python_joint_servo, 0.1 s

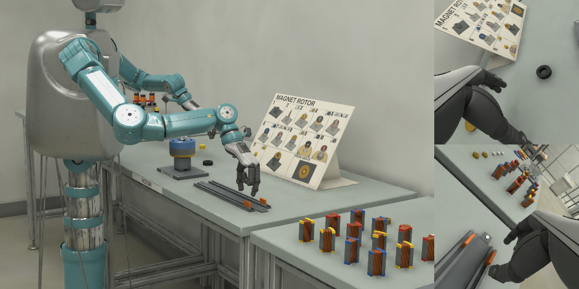R joints 43 39 -33 77 14 -87 74, 559 -444 61, -1 0 -100, 51 -86 -1, 29, tips 15 16 125, 15 77 126, 6 43 74. L joints 30 61 -46 129 37 -65 40, 409 229 93, 0 0 -100, -94 34 0, 96, tips 15 13 123, 22 -106 124, 4 -106 125. Torso joints 371. Base. Camera 430 -2204 551, 2 98 -20, 100 -2 1
right.servo_j([0.759, 0.677, -0.579, 1.338, 0.241, -1.516, 1.293])
right.gripper.move(0.029)
right.move_thumb(0.015, 0.016, 0.125)
right.move_index(0.015, 0.077, 0.126)
right.move_middle(0.006, 0.043, 0.074)
left.servo_j([0.532, 1.068, -0.800, 2.257, 0.643, -1.128, 0.701])
left.gripper.move(0.096)
left.move_thumb(0.015, 0.013, 0.123)
left.move_index(0.022, -0.106, 0.124)
left.move_middle(0.004, -0.106, 0.125)
torso.move(0.371)
base.move(0.000, 0.000, 0.000)

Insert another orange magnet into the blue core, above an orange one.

right.servo_j([0.760, 0.670, -0.581, 1.322, 0.231, -1.506, 1.301])
right.move_middle(0.006, 0.044, 0.074)
left.move_index(0.022, -0.107, 0.124)
